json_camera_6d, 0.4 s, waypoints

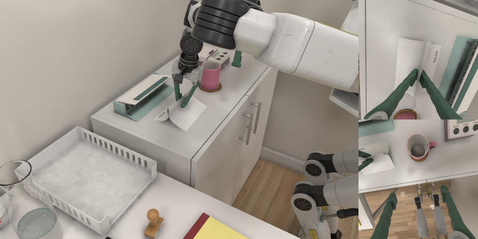R 238 -232 1125, 0 80 60, 52 -51 68, 124. L 10 -63 1126, -12 75 64, -86 -40 31, 2. Camera 1469, 0 -80 -60
{"right": {"position": [0.238, -0.232, 1.125], "rotation": [-0.852, -0.314, 0.419, 0.523, -0.508, 0.684], "gripper": 0.124}, "left": {"position": [0.010, -0.063, 1.126], "rotation": [-0.490, 0.517, -0.701, -0.863, -0.403, 0.305], "gripper": 0.002}}

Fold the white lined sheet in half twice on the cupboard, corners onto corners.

{"right": {"position": [0.238, -0.232, 1.125], "rotation": [-0.852, -0.314, 0.418, 0.523, -0.509, 0.684], "gripper": 0.124}, "left": {"position": [0.006, -0.098, 1.104], "rotation": [-0.490, 0.515, -0.703, -0.792, -0.601, 0.111], "gripper": 0.005}}
